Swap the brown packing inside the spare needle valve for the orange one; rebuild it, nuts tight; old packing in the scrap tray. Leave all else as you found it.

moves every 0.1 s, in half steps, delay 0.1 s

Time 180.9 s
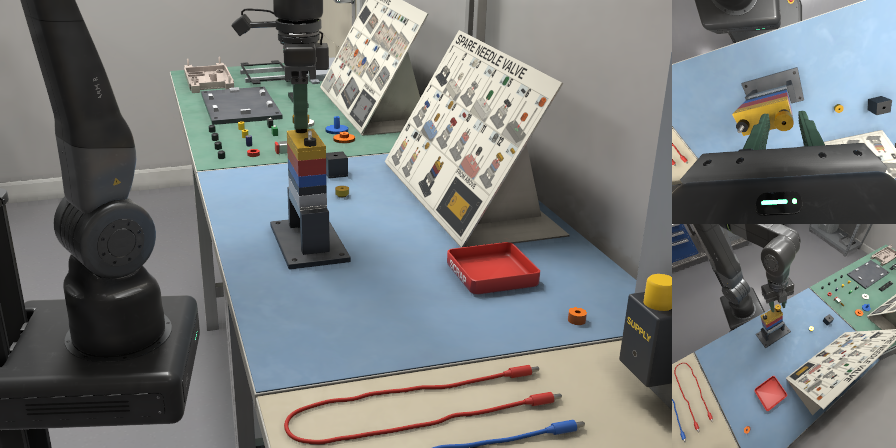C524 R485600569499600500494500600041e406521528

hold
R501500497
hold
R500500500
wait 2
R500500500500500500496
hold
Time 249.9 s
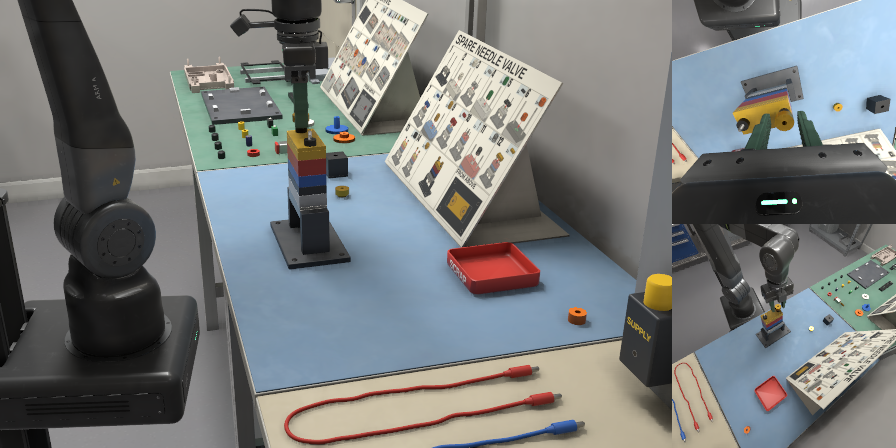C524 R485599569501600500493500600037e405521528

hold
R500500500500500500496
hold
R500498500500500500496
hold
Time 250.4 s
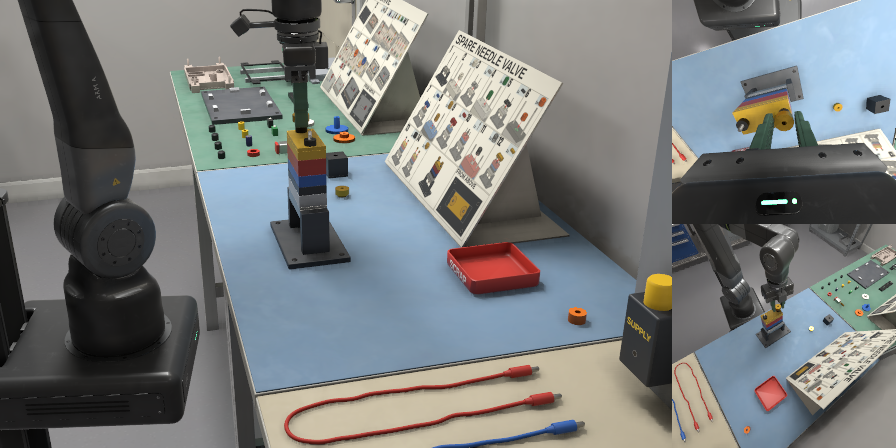C524 R485599569501600500493500600027e405521528

R500498500500500500496
hold
R499498498500500500496
hold
R499498498500500500505
hold
hold
hold
hold
hold
hold
hold
R500498500
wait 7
R500498500500492500500
R500498500500462500500
R500498500500434500500
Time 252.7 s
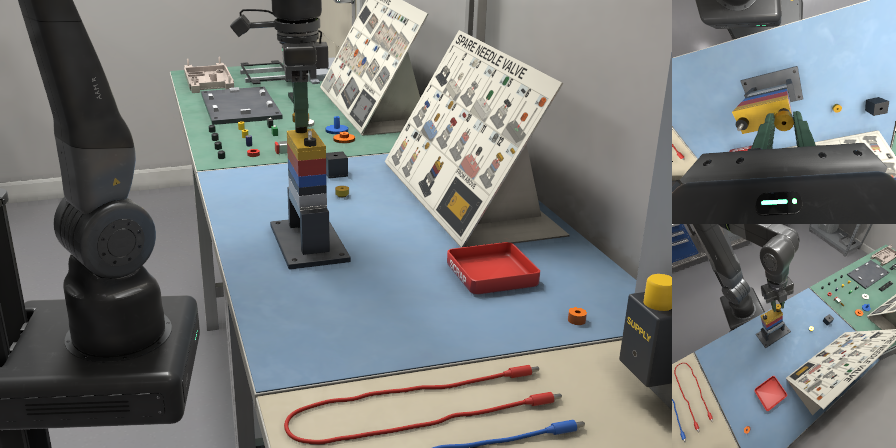C524 R485599569501600500487500599026e405521528

R500498500499422498500
R500498500499422498500
R499500498498422501500
R499500498498420501500
R500500500500420500500
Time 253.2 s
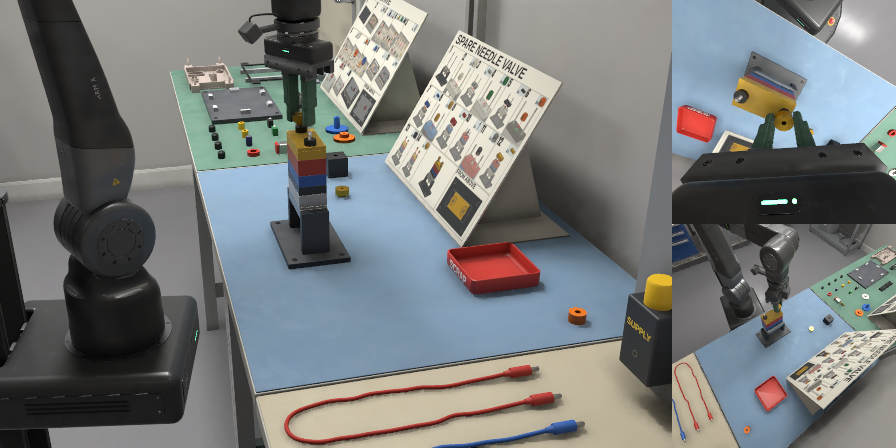C524 R485599569501600500425500566026e405521528

R500500500499420498500
R500500500499420498500
R499498498500422500500
R499498498498422501500
R500500500497420499500
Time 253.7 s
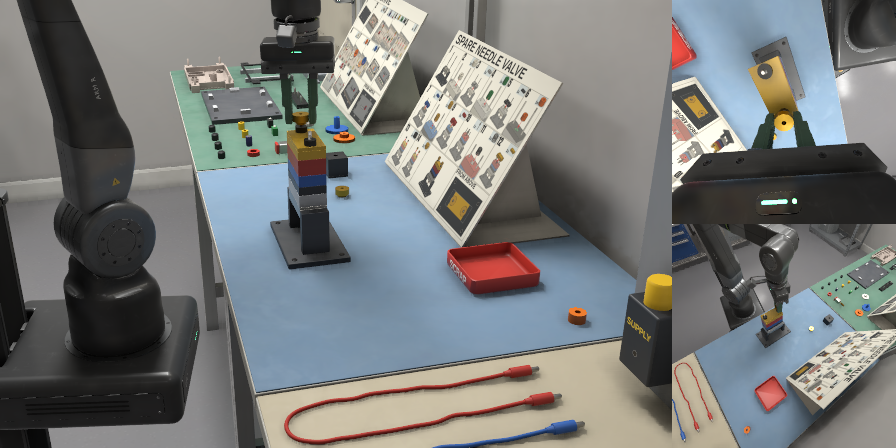C524 R485599569501600501400501497026e405521527

R500500500499420498500
R500498500500420500500
R499498498500422500500
R499500498500422500500
R499500498499420498500
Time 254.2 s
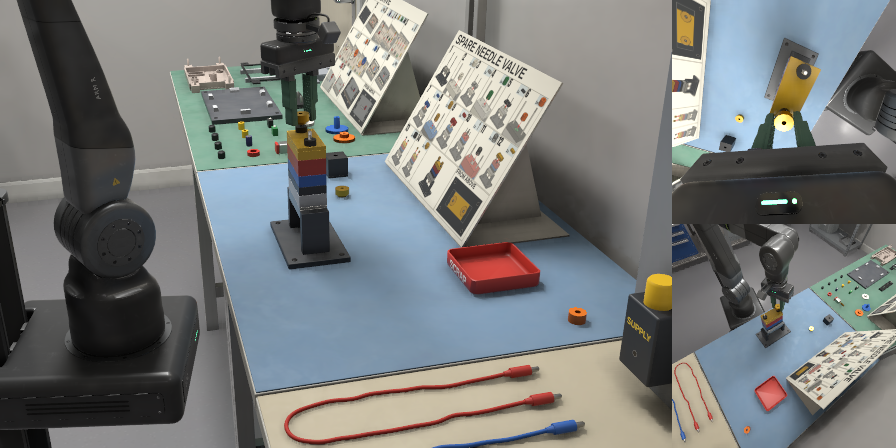C524 R486599569501600501429501430026e404521527

R500500500499420498500
R500500500500420500500
R500500500498422501500
R500498500497428499500
R500498500500456500500
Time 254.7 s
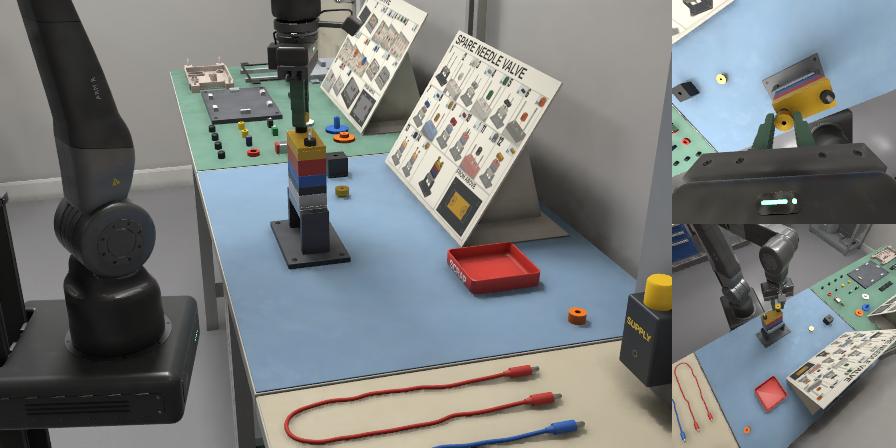C524 R486599569501600500495500400026e405521527

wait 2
R500500500500500500500
hold
R500498500
hold
R500496500
hold
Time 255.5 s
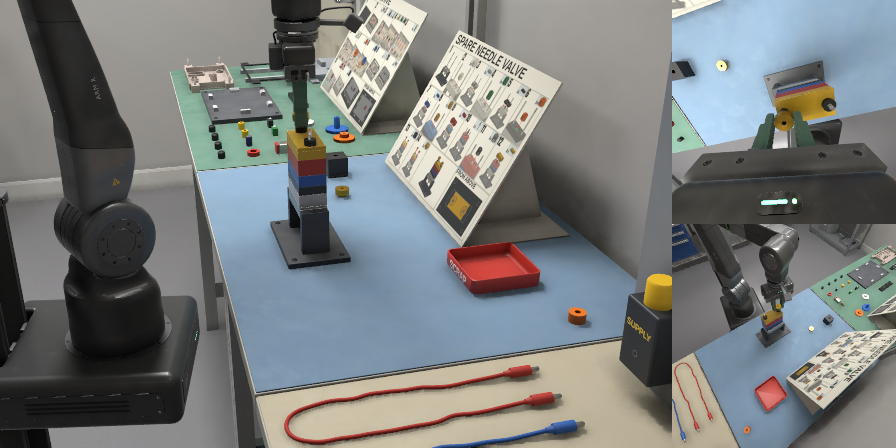C524 R486599569501600501507501400026e405521527

R499498498
R499498498
hold
R500498500
R500496500
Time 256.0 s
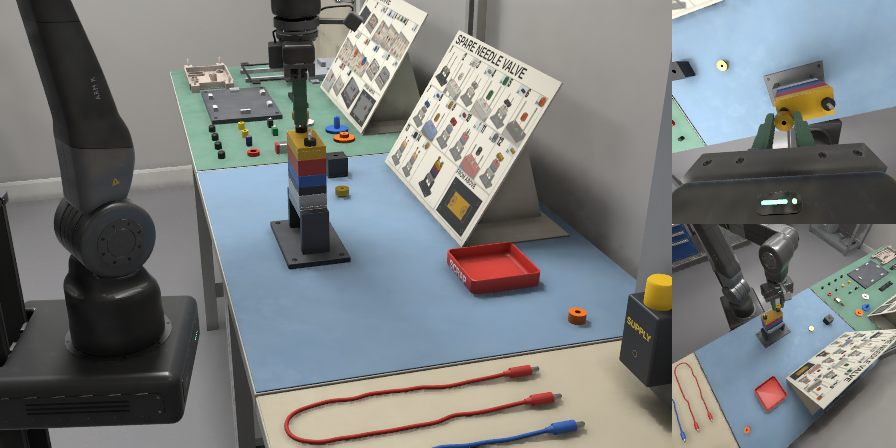C524 R485598569501600501507501400026e404521527

hold
hold
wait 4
R499490498498500501504
R497480499
R499468503499502503500
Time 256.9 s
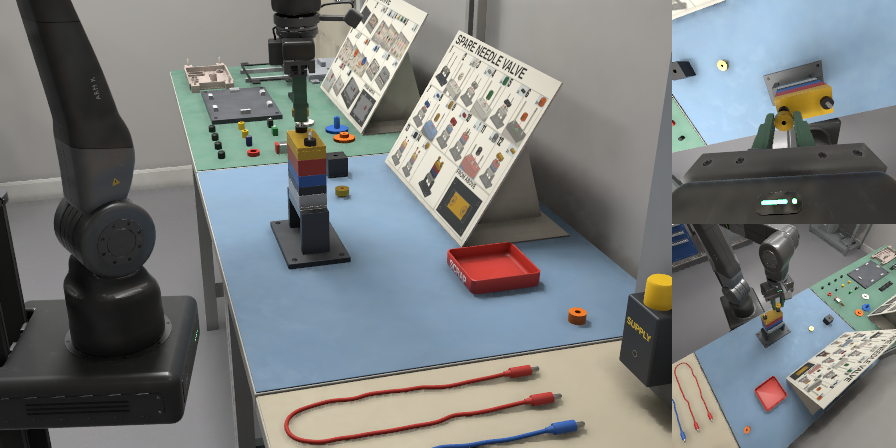C524 R485597569501600500507500400026e404521527

R505464507501506502500
R510476515500514500500
R514490525500522500500
R519498531500528500500
R519502533500530500500
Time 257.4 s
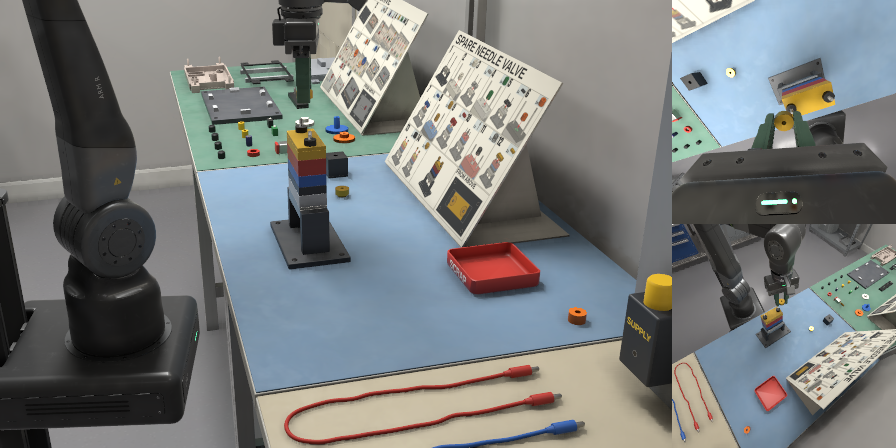C524 R488591573500600500495500400026e406521529

R519502531500530500500
R519500531500530500500
R521500531500530500500
R521502532500528500500
R519502533502528499500
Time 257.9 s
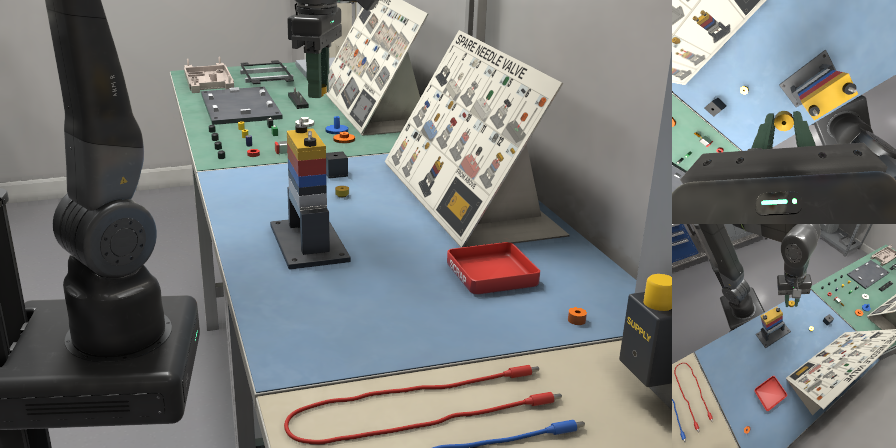C524 R493591582500600499467499406026e414521535

R519504531502530499500
R519502531500530500500
R517504532500530500500
R519506531500528500500
R519512531500528500500
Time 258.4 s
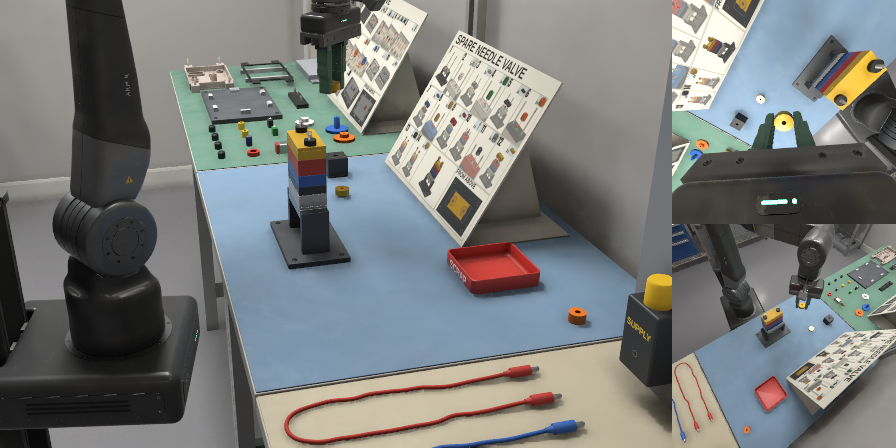C524 R498593591500600500442499419026e421521541

R521518532502528499500
R521524531502528499500
R521530531500528500500
R521538531500526500500
R520540529500524500500
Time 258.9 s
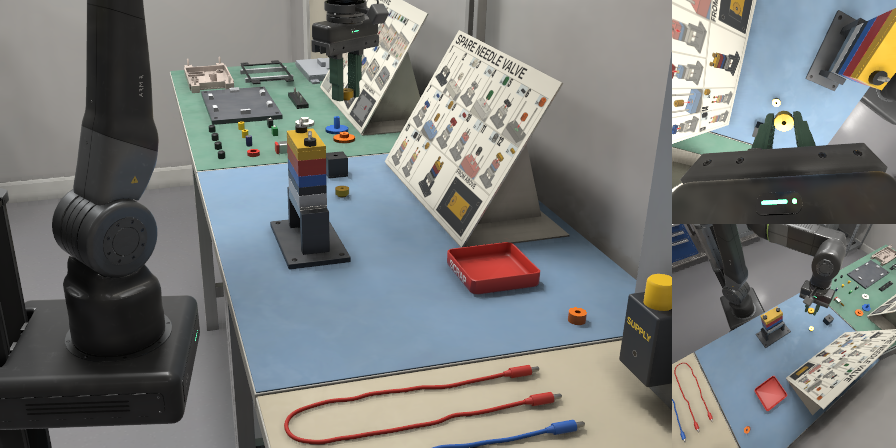C524 R504599600499600500423499437026e428523549

R519540527500526500500
R521540526501526497500
R522542528501524497500
R522542528500524500500
R521544531500524500500
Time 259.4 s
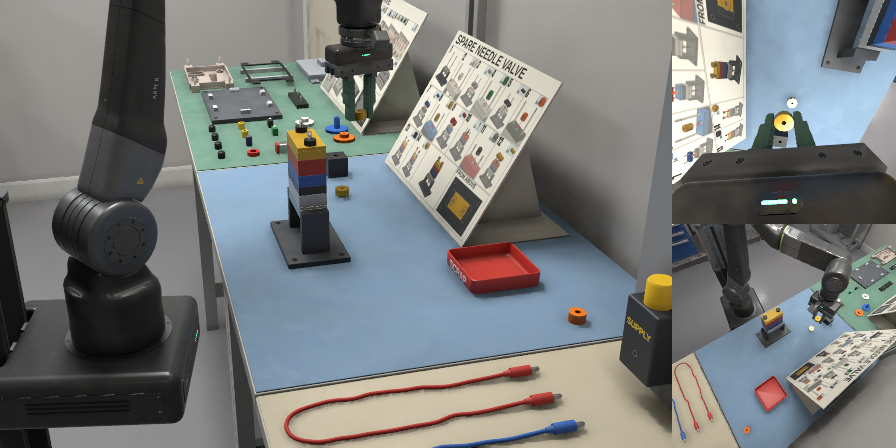C524 R510611608500600500410500457026e436526557

R519550527502524499500
R518558523502522499500
R514570518500516500500
R510580513500510500500
R502580506500506500500
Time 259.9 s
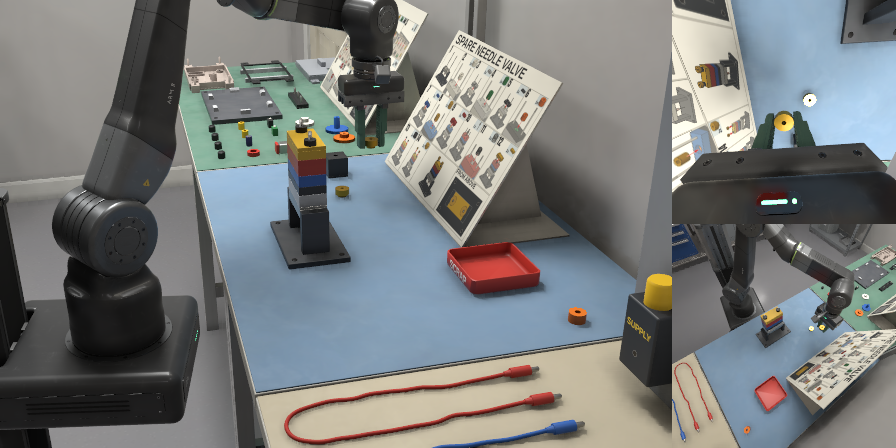C524 R515628615499600500403499474026e445531566

R497572499
R497558497
R499546496
R499530496
R497518497
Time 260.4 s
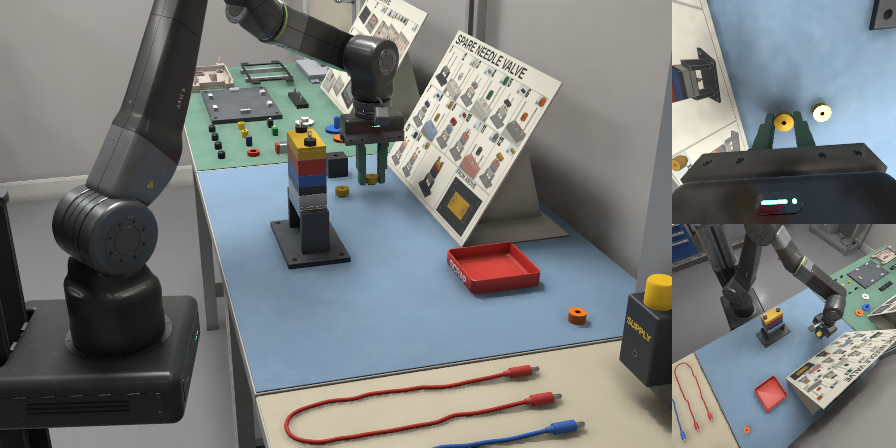C524 R516645615499600500403499476026e451535572

R497506499
hold
R499498498
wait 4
R497496497
hold
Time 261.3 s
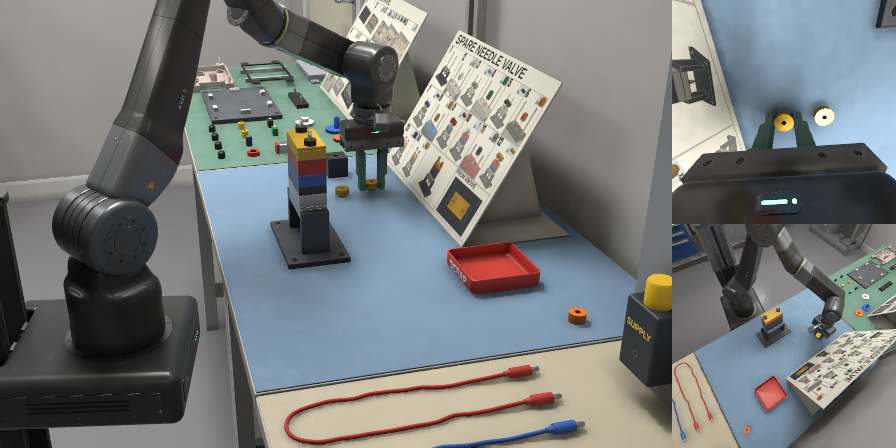C524 R516646615499600500403499476026e451536573

hold
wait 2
R499500498
R497502499
R497504499
R497506497
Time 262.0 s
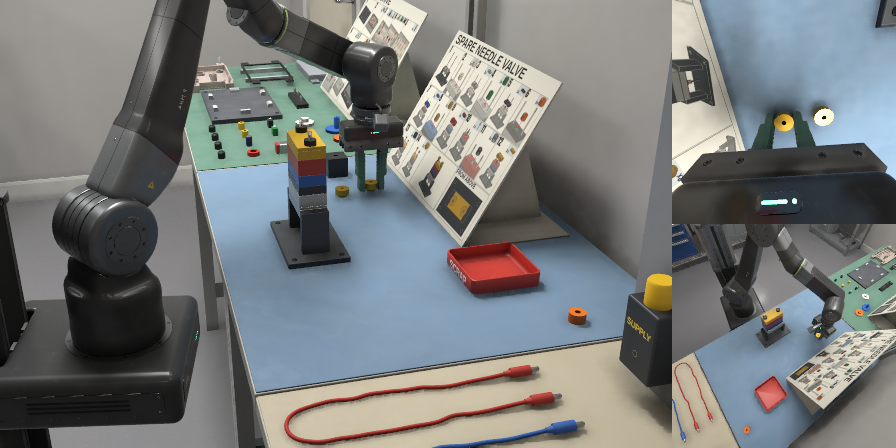C524 R515647615499600500403499476026e451536573

R499506496
R499504498
R499504498
R497504499
R499498498
hold
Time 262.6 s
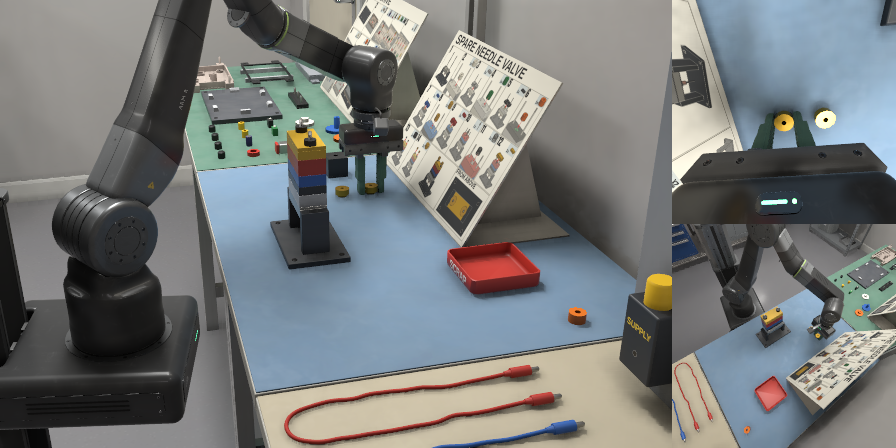C524 R515648615500600500403500476026e452536574

hold
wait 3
R497498497500500500515
R497498497500500500512
hold
hold
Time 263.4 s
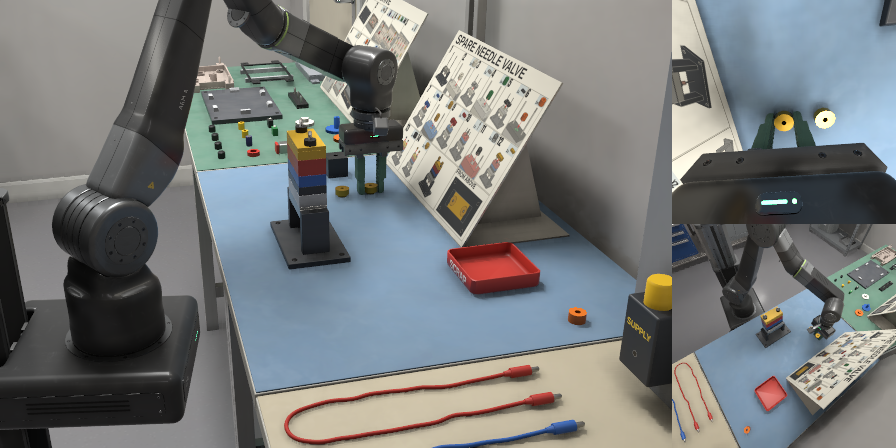C524 R515648615499600500403499476026e452536574

hold
hold
hold
hold
R499488498
R499478498
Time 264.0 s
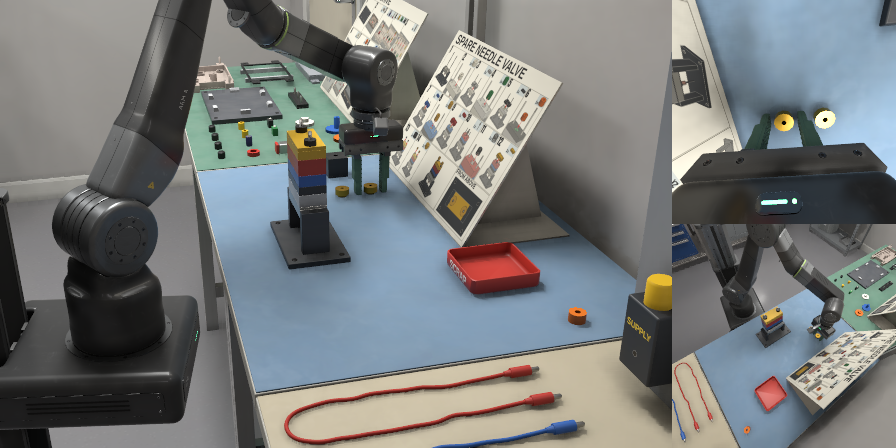C524 R515648615499600500403499476038e452536574

R499464496
R497452497502500499494
R496434495
R496420495
R492414490
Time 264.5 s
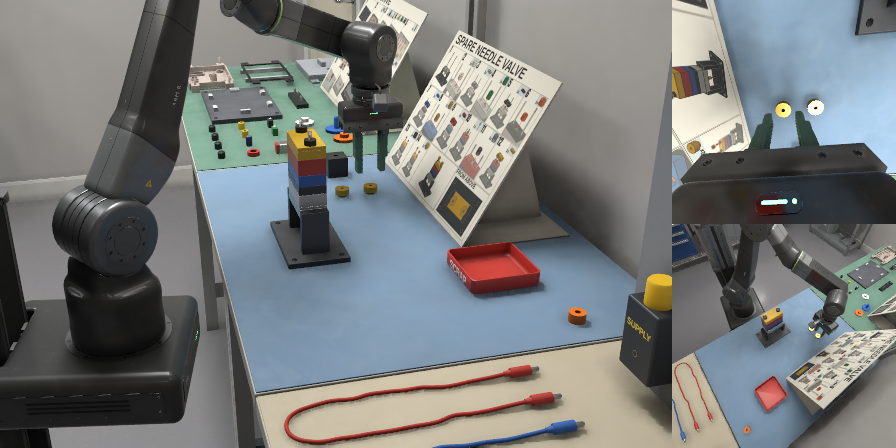C524 R515635615500600500403500476032e448533569

R487412484
R480414471
R476418462
R471424453
R469428448
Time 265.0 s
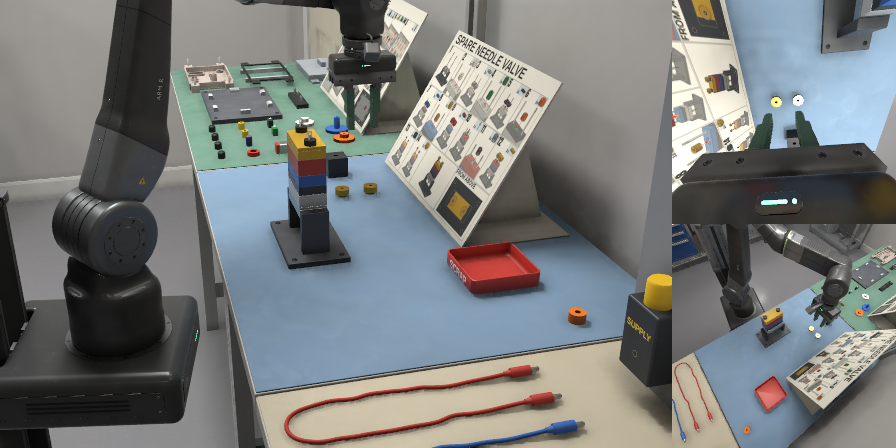C524 R510612608500600501403500476032e438527559

R467430444
R467432442
R463438439
R459446439
R456460431
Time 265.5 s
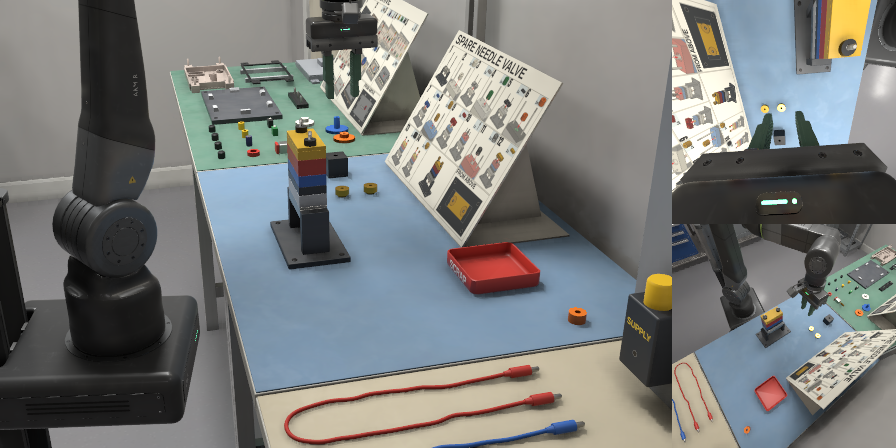C524 R501595593500600501403500476032e425522545

R454472426
R450488423
R449502425
R455524436
R468540450
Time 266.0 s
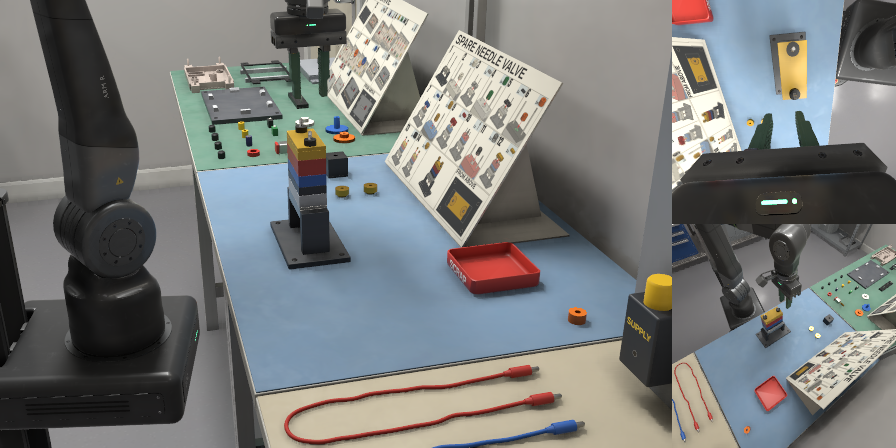C524 R488591574500600501403500476032e409521530

R483546472
R495544493
R500534500
R502520499
R499508498
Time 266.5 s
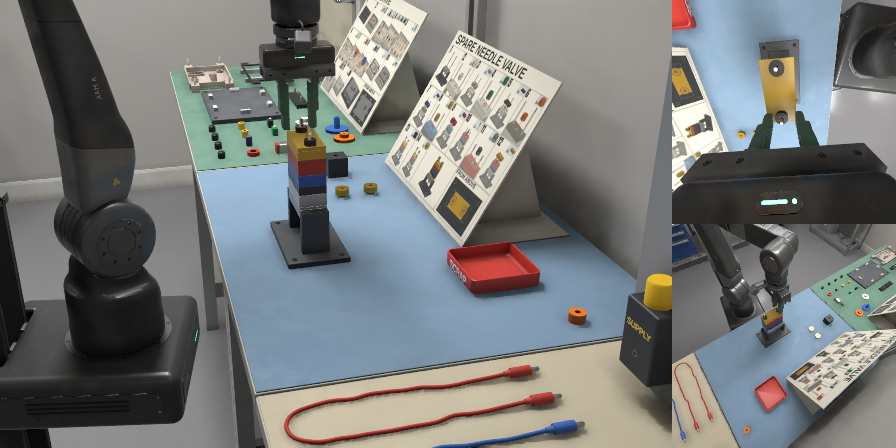C524 R485602569500600500403500476032e405521528

R500502500
hold
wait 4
R503500501
hold
hold
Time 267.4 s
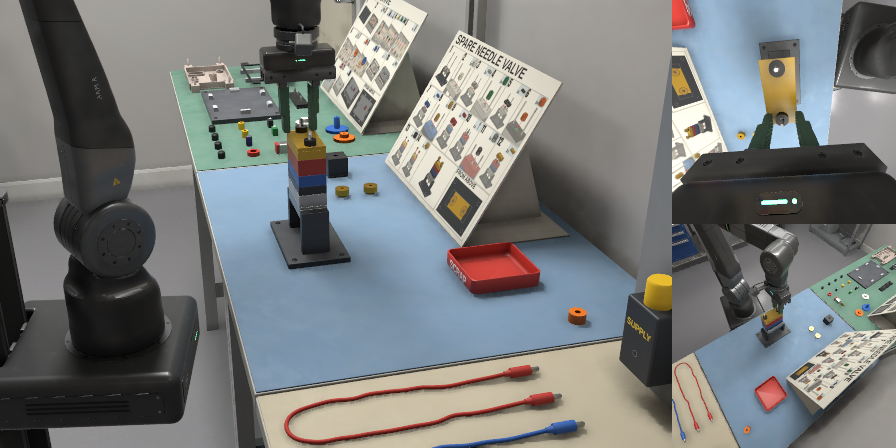C524 R485602569500600500403500476032e405521528

hold
R503502501
R505502502500500500497
hold
hold
hold
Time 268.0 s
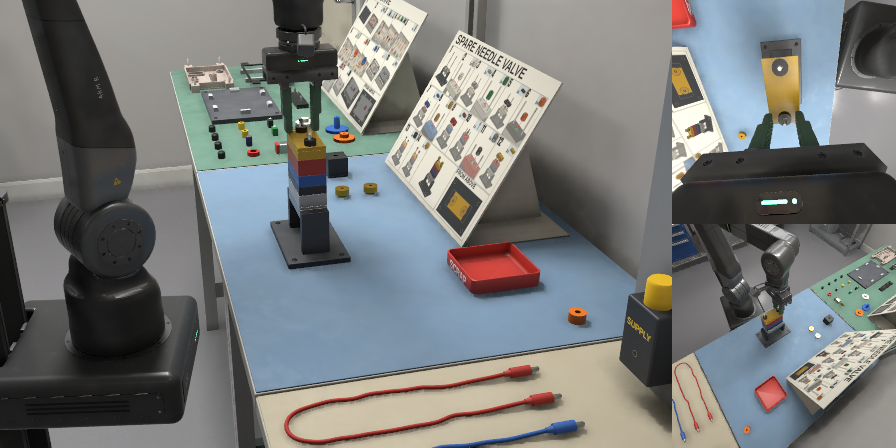C524 R486603569500600500403500476032e406521529

R499500498500500500497
hold
R500500500500500500497
hold
R500500500500500500497
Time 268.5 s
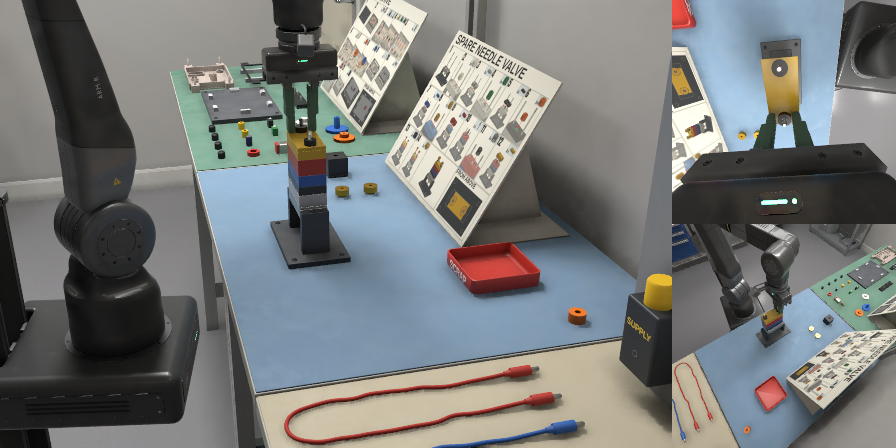C524 R486603569500600500403500476023e406521528

hold
R500500500500500500497
hold
R500500500500500500497
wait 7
R502492499
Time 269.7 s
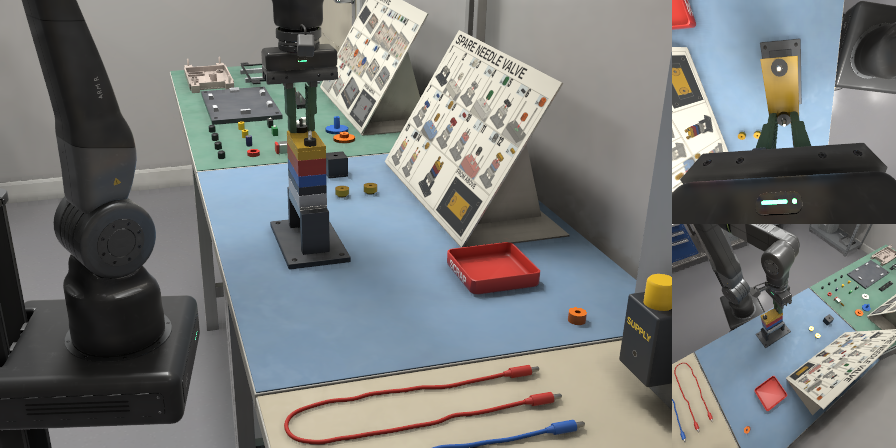C524 R486603569500600500403500476018e406521529

R502484499
R502472499
R503462501
R511456513
R522460528
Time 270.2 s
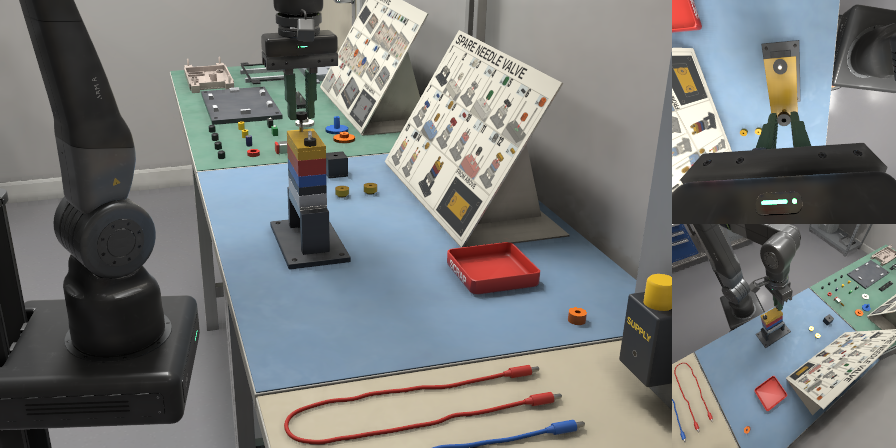C524 R486596570499600500403499476018e405521528

R535478546
R548496561
R554512567
R554524567
R550536562
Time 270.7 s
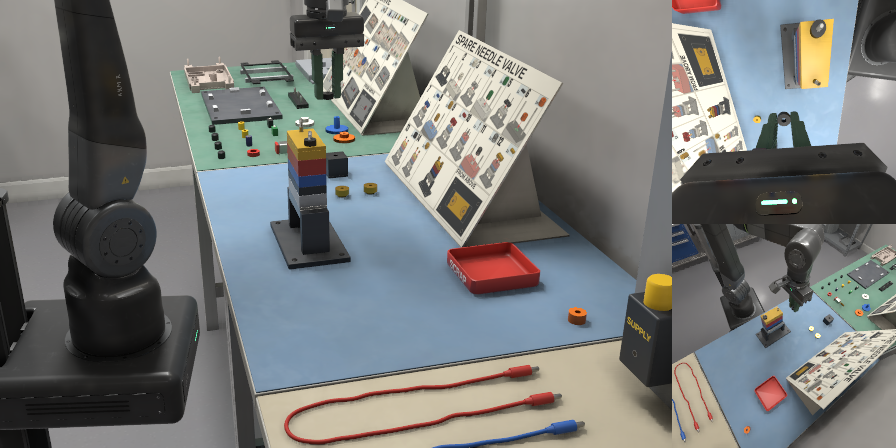C524 R498594584499600500403499476018e417521537

R548546556
R544556547
R541564540
R536568537
R533570534
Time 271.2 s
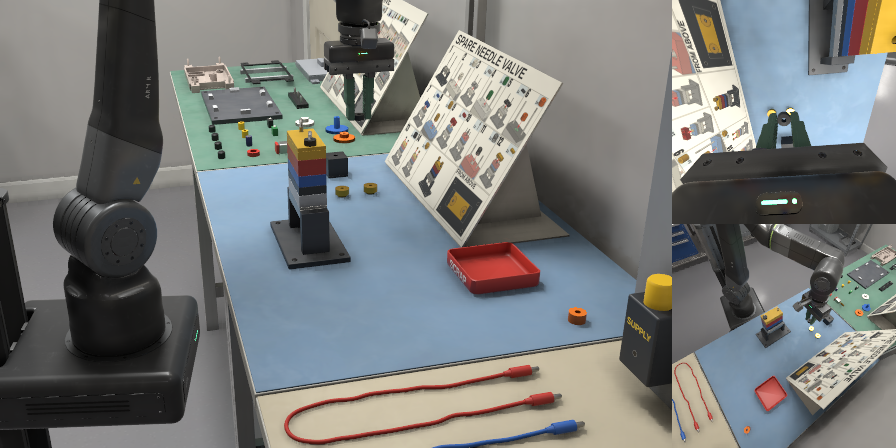C524 R510608598499600500403499476018e433524551

R529574530
R524578523
R517582517
R511582511
R506576504
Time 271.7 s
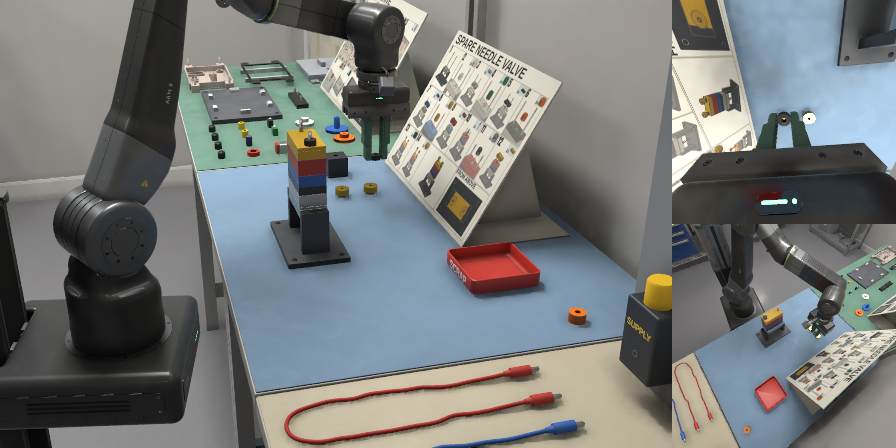C524 R517630605499600500403499476018e445530562

R503564501
R497550499
R495538498
R497524499
R499514498
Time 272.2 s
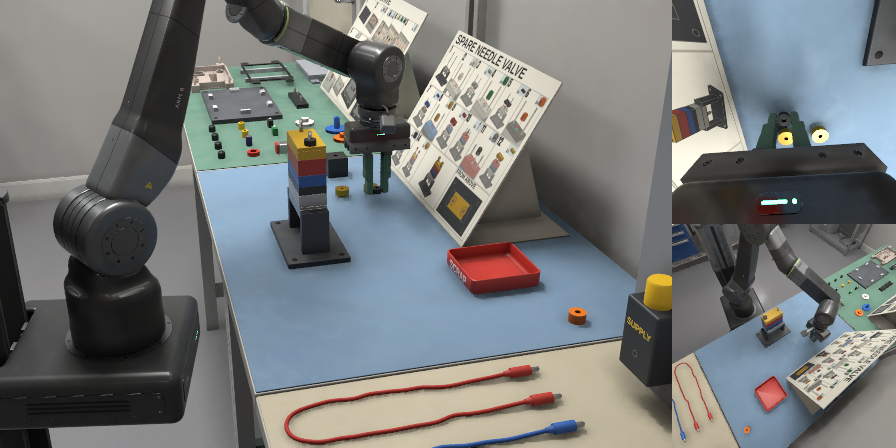C524 R518645606499600500403499476018e451534568

R499506498
hold
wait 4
R497496497
hold
hold
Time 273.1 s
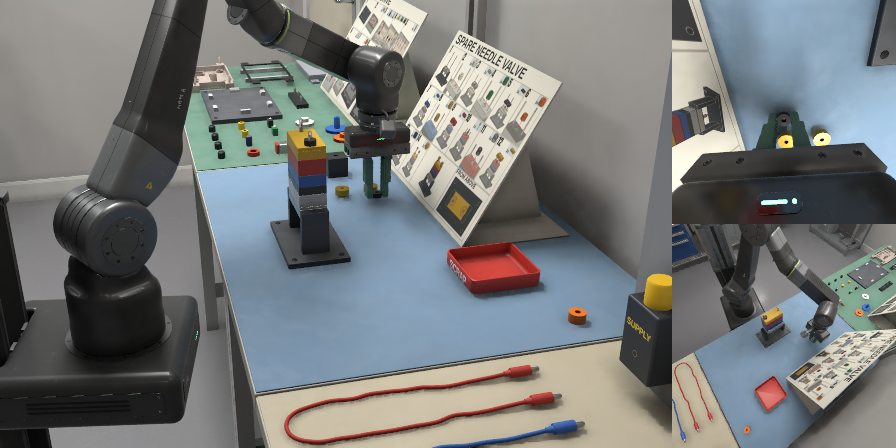C524 R518646605500600500403500476018e452534568

hold
R499500498
R497504499
R497506499
R499504498
R499504496
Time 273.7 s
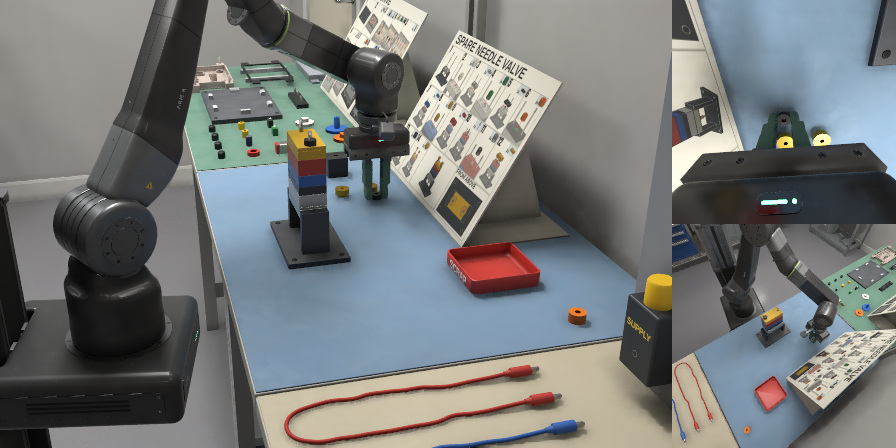C524 R517647606500600500403500476018e452534569

R499504496
R499506496
R499506498
R499504498
R499498498
hold
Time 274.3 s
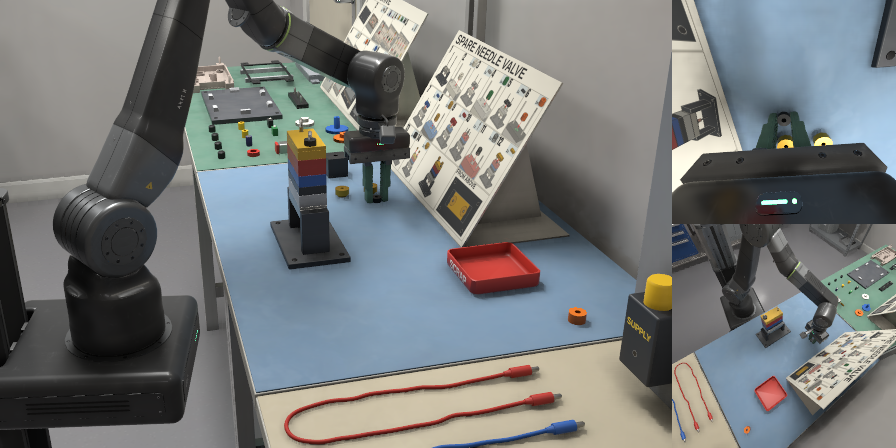C524 R518648605500600500403500476018e453535569

hold
hold
hold
hold
R497498499500500500514
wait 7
R497490499
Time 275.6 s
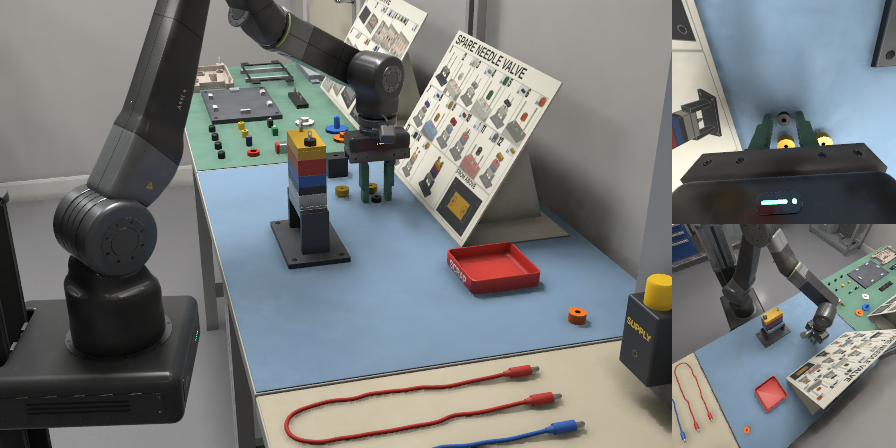C524 R518648605499600500403500476032e452535569

R497480499
R497464497
R497452497
R499436496
R498424494
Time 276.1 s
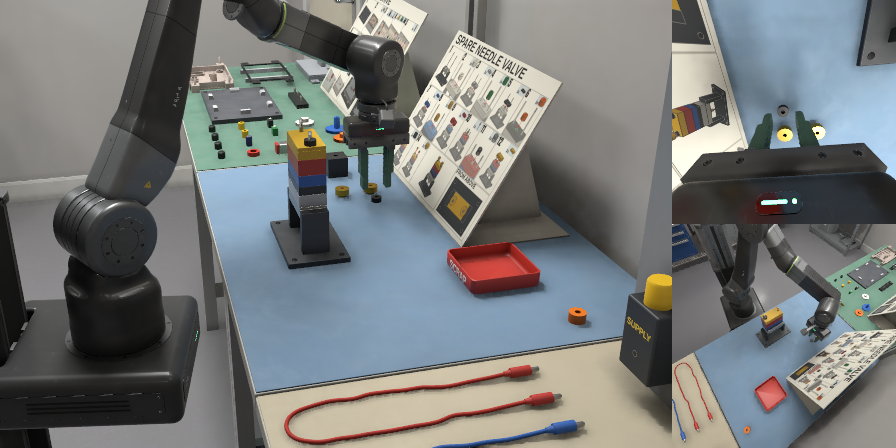C524 R517640605500600500403500476032e450533567

R492416486
R487414477
R481414469
R476420460
R474426455
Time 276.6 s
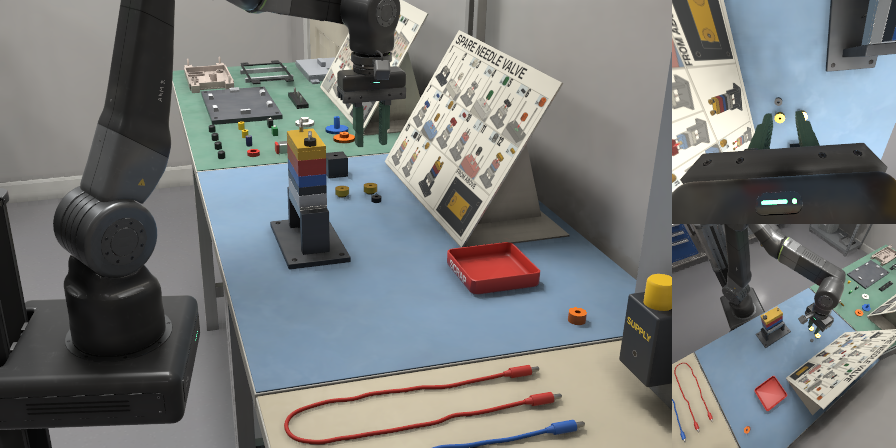C524 R514618600500600500403500476032e440527558

R471430453
R468432452
R468432450
R469430448
R468432446
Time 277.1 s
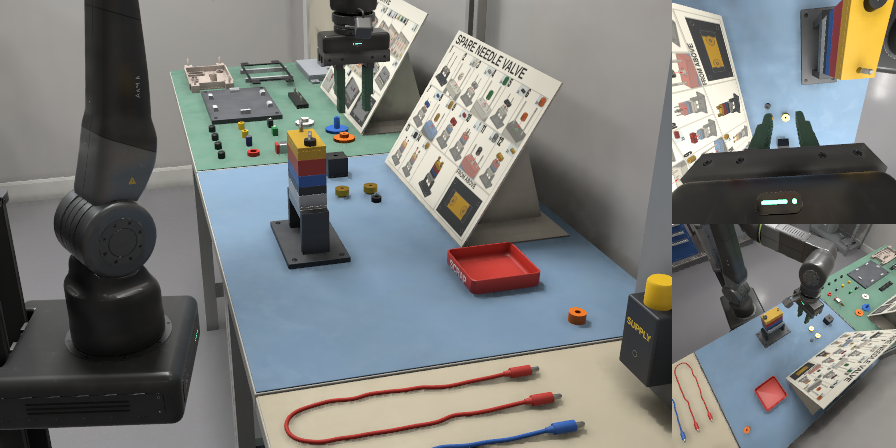C524 R506599587500600500403500476032e427522545

R468446440
R468462431
R467480423
R463496418
R463506418
